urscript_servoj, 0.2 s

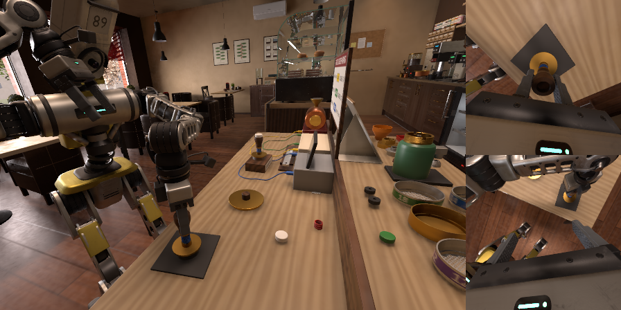R joints 99 33 -52 121 -76 102 38, 331 -56 344, 25 35 -90, 82 -57 0, 110. L joints 77 -4 -68 50 -114 98 112, 539 -22 90, 0 0 -100, 89 -47 0, 38. Torso joints 330. Base. Camera 899 -241 406, -62 70 -36, 77 64 -6
servoj([1.7309, 0.5735, -0.9131, 2.1057, -1.3215, 1.7741, 0.6621]) # right
rq_move(0) # right
servoj([1.3448, -0.0628, -1.1901, 0.8764, -1.9950, 1.7152, 1.9511]) # left
rq_move(168) # left
set_torso([0.330])
set_base([0.000, 0.000, 0.0000])

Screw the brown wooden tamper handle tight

servoj([1.7307, 0.5735, -0.9132, 2.1045, -1.3216, 1.7743, 0.6611]) # right
servoj([1.3623, -0.0579, -1.2359, 0.8710, -1.9500, 1.6937, 1.4774]) # left
rq_move(255) # left
